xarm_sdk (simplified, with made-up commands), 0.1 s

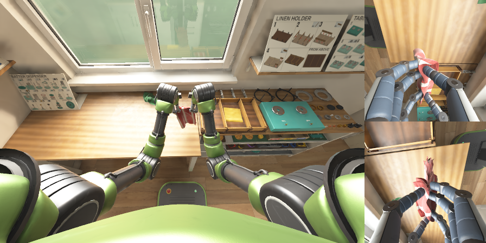R 568 -63 1058, 7 14 -99, -100 0 -7, 5, tips 0 -9 143, 12 16 145, -12 10 147. L 565 29 1057, 7 -14 -99, 100 -2 8, 1, tips 0 3 144, 12 -20 145, -12 -10 148. Base. Head 0 58. Camera 103 0 1651, 53 0 -85, 0 -100 0
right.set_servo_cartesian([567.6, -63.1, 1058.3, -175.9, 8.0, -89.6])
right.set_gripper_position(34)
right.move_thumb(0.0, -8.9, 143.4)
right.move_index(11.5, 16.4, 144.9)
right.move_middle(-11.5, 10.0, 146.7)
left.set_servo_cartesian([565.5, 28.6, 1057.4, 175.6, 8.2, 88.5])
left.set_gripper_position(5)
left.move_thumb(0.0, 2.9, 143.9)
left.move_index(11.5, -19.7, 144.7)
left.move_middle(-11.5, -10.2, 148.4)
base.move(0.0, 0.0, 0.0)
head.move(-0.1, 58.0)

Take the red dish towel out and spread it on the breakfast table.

right.set_servo_cartesian([567.9, -62.8, 1058.2, -175.9, 8.0, -89.6])
right.set_gripper_position(0)
right.move_thumb(0.0, -2.6, 140.7)
right.move_index(11.5, 13.3, 143.8)
right.move_middle(-11.5, 1.8, 143.2)
left.set_servo_cartesian([565.8, 29.1, 1057.3, 175.7, 8.2, 88.5])
left.set_gripper_position(0)
left.move_thumb(0.0, -4.6, 140.5)
left.move_index(11.5, -19.4, 144.6)
left.move_middle(-11.5, 4.1, 142.3)
base.move(-16.0, 56.3, -0.2)
